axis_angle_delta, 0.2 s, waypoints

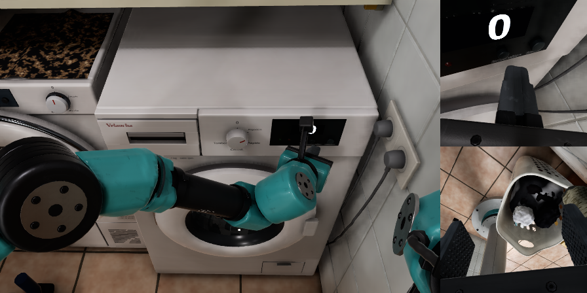R 692 -269 931, 0 0 -100, 0 -100 0, 94. L 954 51 764, 88 23 -41, 25 -97 0, 0. Camera 453 -167 1380, 47 47 -75, 68 -73 -3

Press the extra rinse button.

right position: 0.0 0.0 0.0
left position: 1.0 0.7 -0.1; rotation: -0.04 -1.00 0.01 0.2
